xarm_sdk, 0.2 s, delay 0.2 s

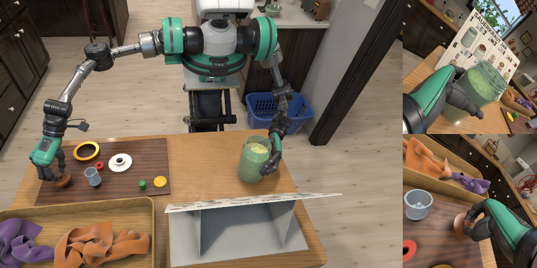R 552 -627 62, 9 -4 -100, 89 -45 9, 16, tips 15 31 124, 24 61 125, 6 61 124, -10 40 60, -21 40 54. L 584 50 89, 28 -94 -20, -96 -29 -1, 96, tips 15 12 123, 21 -103 125, 4 -99 126, -12 -99 122, -28 -94 107. Base. Camera 1069 -250 760, -67 14 -73, 15 99 5
right.set_servo_cartesian([551.9, -627.0, 61.7, 174.6, -0.3, 63.4])
right.set_gripper_position(140)
right.move_thumb(14.9, 30.6, 124.0)
right.move_index(23.7, 61.4, 125.1)
right.move_middle(6.2, 61.5, 124.4)
right.move_ring(-9.7, 40.1, 60.0)
right.move_little(-20.7, 40.0, 54.5)
left.set_servo_cartesian([583.6, 49.9, 89.4, -177.4, -78.3, -75.7])
left.set_gripper_position(850)
left.move_thumb(14.7, 12.2, 122.9)
left.move_index(20.8, -102.9, 125.1)
left.move_middle(3.8, -99.2, 125.7)
left.move_ring(-12.1, -98.9, 121.8)
left.move_little(-27.9, -94.2, 107.4)
base.move(0.0, 0.0, 0.0)

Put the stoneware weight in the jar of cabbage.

right.set_servo_cartesian([554.2, -581.1, 142.8, 174.6, -0.3, 69.4])
right.set_gripper_position(6)
right.move_thumb(17.1, 49.0, 118.1)
right.move_index(21.9, 51.2, 121.9)
right.move_middle(6.2, 53.8, 121.0)
right.move_ring(-9.7, 41.2, 57.3)
right.move_little(-20.7, 40.0, 52.1)
left.set_servo_cartesian([583.6, 49.2, 89.3, -178.2, -78.2, -74.9])
left.set_gripper_position(737)
left.move_thumb(15.2, -5.0, 127.2)
left.move_index(20.6, -95.1, 127.8)
left.move_middle(3.8, -90.2, 125.7)
left.move_ring(-11.9, -96.7, 122.1)
left.move_little(-27.9, -94.1, 107.6)
base.move(0.0, 0.2, 0.0)
